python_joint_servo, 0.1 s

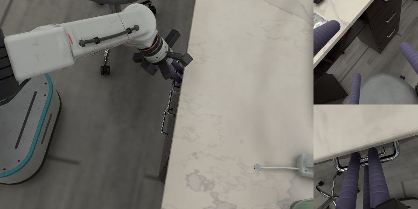R joints 113 -7 44 78 75 52 46, 728 100 104, 54 0 -84, 42 -87 27, 18. L joints 137 120 64 114 90 79 -71, 500 506 302, 68 -51 -52, -66 -74 -13, 116. Torso joints 531. Camera 682 -344 949, 0 38 -93, 98 18 8
right.servo_j([1.968, -0.120, 0.770, 1.359, 1.302, 0.906, 0.809])
right.gripper.move(0.018)
left.servo_j([2.395, 2.092, 1.120, 1.997, 1.572, 1.383, -1.241])
left.gripper.move(0.116)
torso.move(0.531)

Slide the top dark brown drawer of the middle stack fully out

right.servo_j([2.013, -0.115, 0.768, 1.457, 1.274, 0.903, 0.887])
right.gripper.move(0.000)
left.servo_j([2.395, 2.092, 1.124, 1.998, 1.572, 1.386, -1.240])
torso.move(0.530)
